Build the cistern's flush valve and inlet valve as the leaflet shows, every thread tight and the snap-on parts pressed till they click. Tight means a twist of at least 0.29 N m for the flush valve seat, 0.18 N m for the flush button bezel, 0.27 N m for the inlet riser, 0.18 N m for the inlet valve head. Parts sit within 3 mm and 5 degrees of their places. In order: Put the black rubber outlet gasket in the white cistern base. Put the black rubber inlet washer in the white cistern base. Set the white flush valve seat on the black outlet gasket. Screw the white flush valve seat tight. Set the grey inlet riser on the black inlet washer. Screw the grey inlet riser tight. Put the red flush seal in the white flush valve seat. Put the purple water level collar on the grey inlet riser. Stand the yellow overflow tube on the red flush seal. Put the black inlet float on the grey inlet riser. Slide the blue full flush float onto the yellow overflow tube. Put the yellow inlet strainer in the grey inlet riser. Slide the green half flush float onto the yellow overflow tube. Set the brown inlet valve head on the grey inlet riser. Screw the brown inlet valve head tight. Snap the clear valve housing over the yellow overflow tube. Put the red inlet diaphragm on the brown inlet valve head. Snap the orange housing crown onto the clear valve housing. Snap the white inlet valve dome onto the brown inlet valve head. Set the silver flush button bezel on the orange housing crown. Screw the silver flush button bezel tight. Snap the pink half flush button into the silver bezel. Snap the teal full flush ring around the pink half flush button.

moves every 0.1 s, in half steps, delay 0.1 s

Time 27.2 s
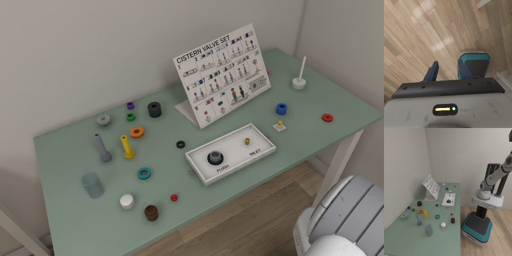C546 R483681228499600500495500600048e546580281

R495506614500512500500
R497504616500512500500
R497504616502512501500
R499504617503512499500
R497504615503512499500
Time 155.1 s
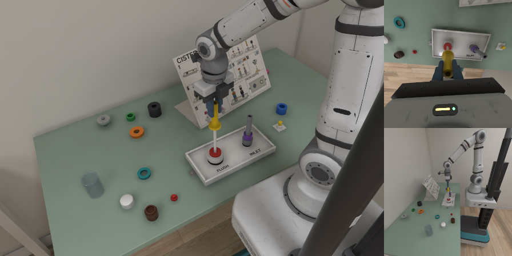C546 R512650407499600502578499563020e567537356

hold
hold
hold
R500516500
R500538500
R500560500
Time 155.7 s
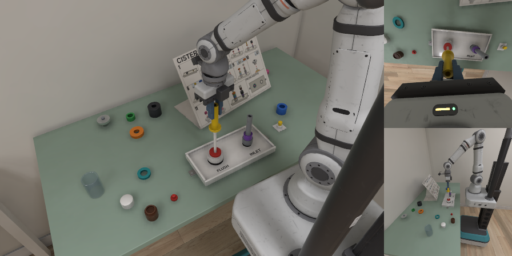C546 R512653406499600502578500563020e565537357

R500572500
R501576498
R500576500
R500570500
R502562501
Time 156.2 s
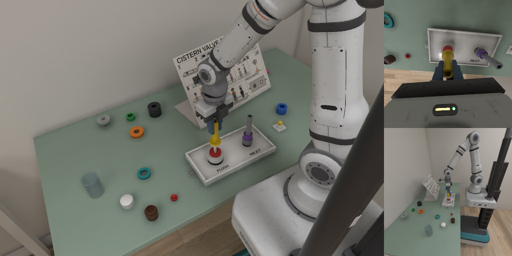C546 R512671406500600501578499563020e555540367

R502544501
R500524500
R500508500
hold
hold
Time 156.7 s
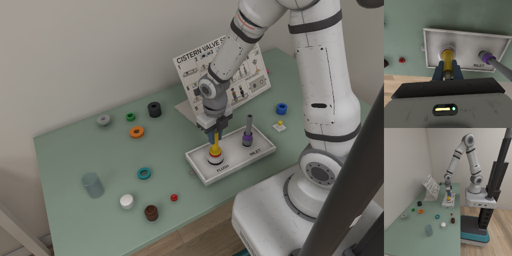C546 R512680406499600502578499563020e548543373

R500502500500500500514
R500502500500500500513
hold
hold
hold
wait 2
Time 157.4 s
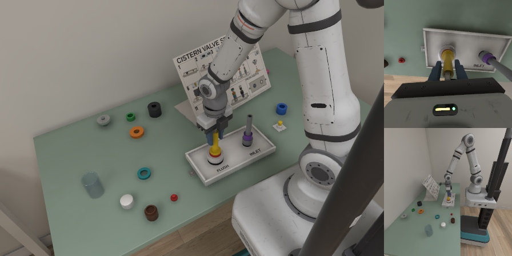C546 R512681406499600502578499563033e548543373

hold
R501476498
R501450498
R501418498
R497402501
R481408521
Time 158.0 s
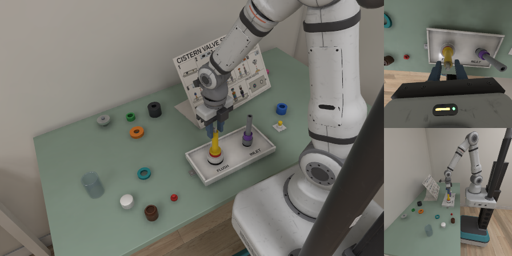C546 R512669406499600502578500563033e554540367

R463432543498500499537
R443468568
R430496583
R424516587
R424524587
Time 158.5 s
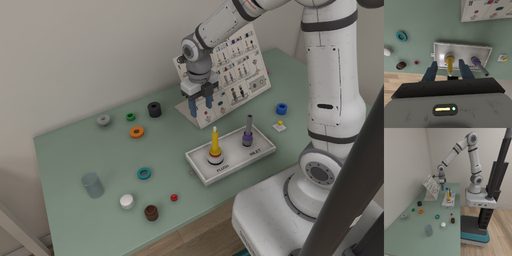C546 R500658420500600501578500563058e553541369

R427528586
R427528586
R427528586
R427528586
R427530584
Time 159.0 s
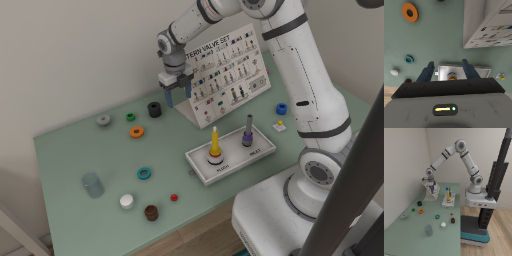C546 R481665442500600500578500563070e536553387

R427534584
R425540583
R426544582
R429552578
R435562574
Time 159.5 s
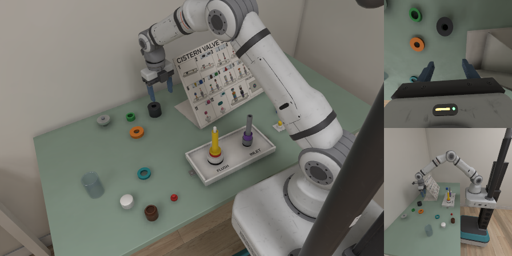C546 R462674463500600500578500563070e521572403

R444576564
R453584555
R470574535
R486556517
R496530505
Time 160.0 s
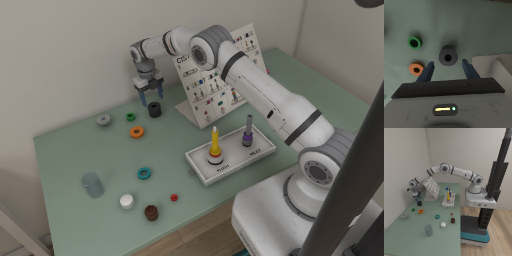C546 R451693477500600500578500563070e510599415

hold
hold
hold
R500518500
R500536500
R500546500
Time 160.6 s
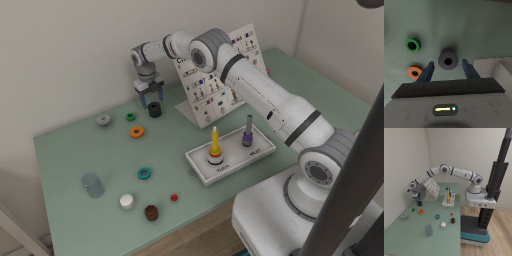C546 R450696477499600501578500563070e509602416

R500538500
R501524498
R500510500
hold
R500498500502500501460
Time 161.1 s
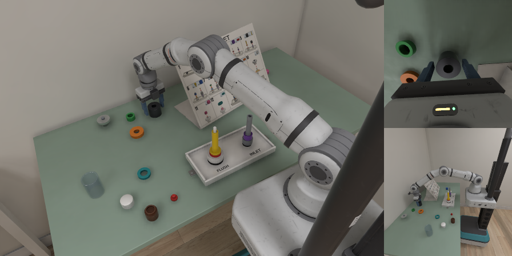C546 R450704477499600501578500563070e508606417

R500498500502500501460
R501498498500500500460
R502500501500500500460
R500500500500500500460
R500500500500500500490
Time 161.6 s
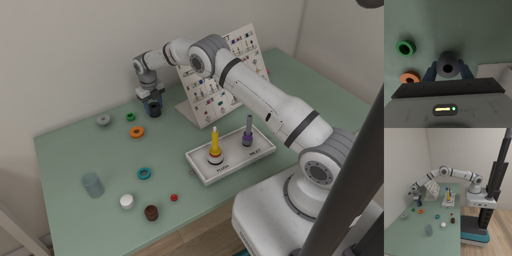C546 R450704477499600502578500563051e508606417

R500500500500500500490
R500500500500500500490
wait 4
R503476497
R507452490
R522432463
R540430433
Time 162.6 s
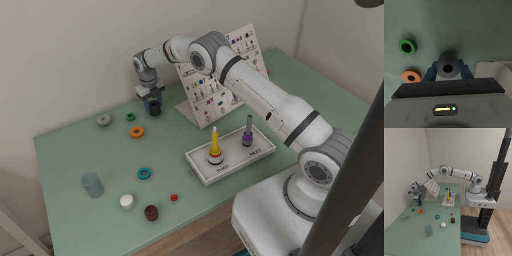C546 R451700476499600502578500563051e509602416

R550438413
R555450404
R559462401
R561464400
R564462403
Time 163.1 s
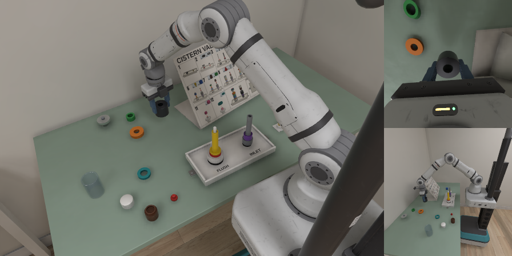C546 R463686456499600502578500563051e518574403

R567462408
R576462417
R585462424
R594462435
R601462446
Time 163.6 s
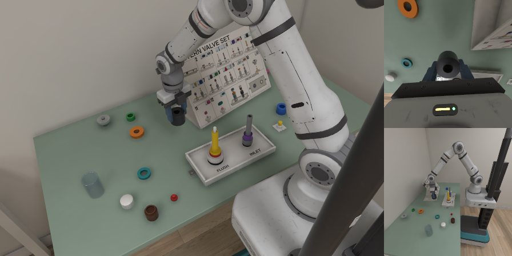C546 R482676433499600502578500563051e532555387

R607462460
R612464472
R612466483
R614466492
R614466496
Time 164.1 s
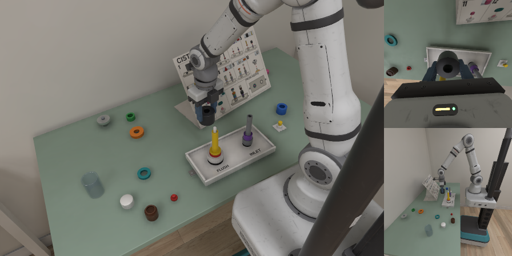C546 R509667424499600502578500563051e552543375

R616466499
R616472499
R608482498
R578504499
R543520503
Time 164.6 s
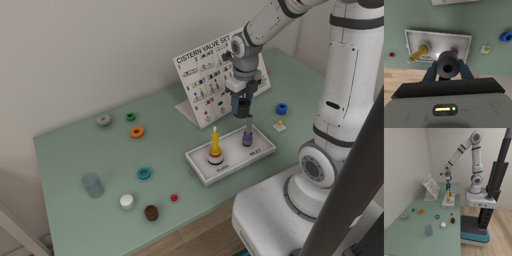C546 R537660423498600502578500563051e568538363

R515520505
hold
hold
hold
hold
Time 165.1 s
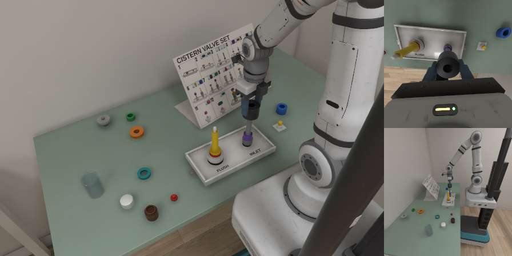C546 R543663423499600502578500563051e568538364

hold
hold
hold
R500504500
R500508500
R500512500
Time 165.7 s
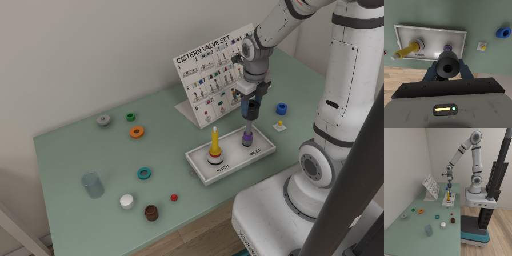C546 R543664423499600502578500563051e568538364

R500512500
R500508500
hold
R500500500
hold
R500502500
R500516500
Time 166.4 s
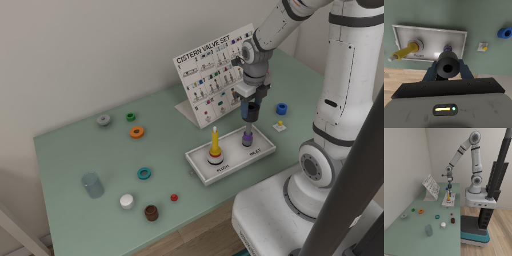C546 R543666423499600502578500563051e567538366

R500536500
R500558500
R500570500
R500570500
R500560500
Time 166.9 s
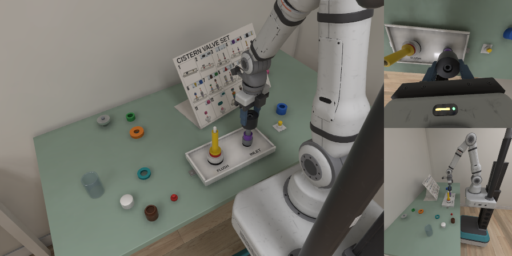C546 R543676423499600501578500563051e563541375

R501542498
R501524498
R500510500
hold
hold
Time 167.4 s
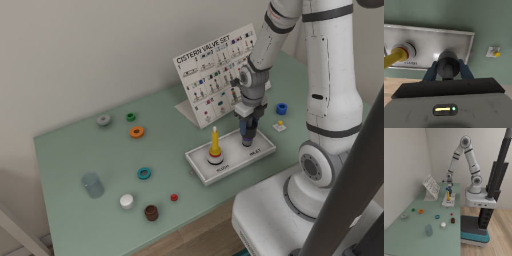C546 R543686423499600502578500563051e559544384

R500500500
hold
hold
hold
R500500500500500500516
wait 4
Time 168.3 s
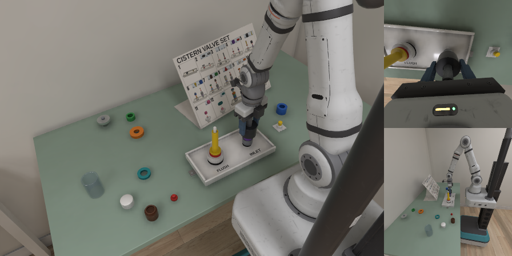C546 R543686423499600502578500563061e559544384

hold
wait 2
R500478500
R500454500
R501422498
R504406501498500499500
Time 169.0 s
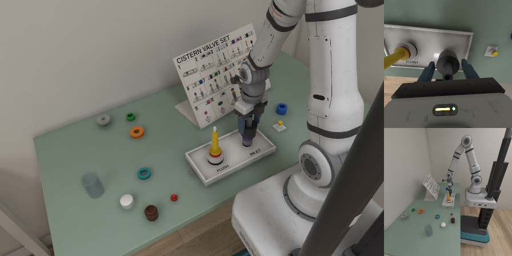C546 R543682423499600502578500563067e561543380

R516410516495502496500
R532430533490504493500
R552466556486506491500
R567498574485508489489
R575520580485508489500
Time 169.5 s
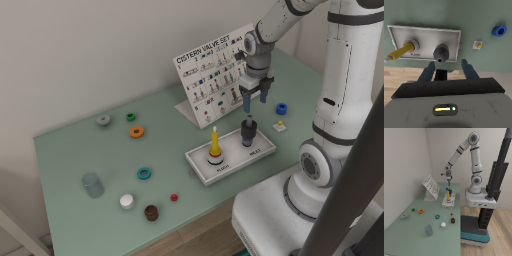C546 R549663429503600496579500561067e567539370

R575530582487506489500
R574536578487506489500
R572538577488506490500
R570544579488506490500
R568550576487506489500
